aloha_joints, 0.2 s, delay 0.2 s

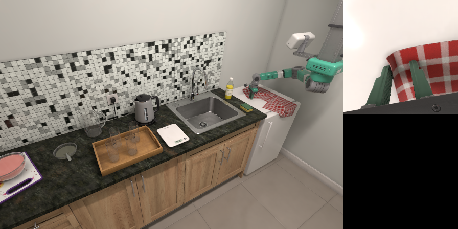R joints 47 85 -106 92 84 -74 -17, 522 -18 863, 0 0 -100, 89 -45 0, 29. Torso joints 155. Base. Camera -566 1566 1837, 72 -41 -57, -50 -87 -1
[0.819, 1.476, -1.849, 1.605, 1.464, -1.294, -0.294, 0.26, 0.155, 0.000, 0.000, 0.000]

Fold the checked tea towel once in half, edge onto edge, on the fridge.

[0.804, 1.472, -1.848, 1.570, 1.467, -1.300, -0.314, 0.13, 0.155, 0.000, 0.000, 0.000]
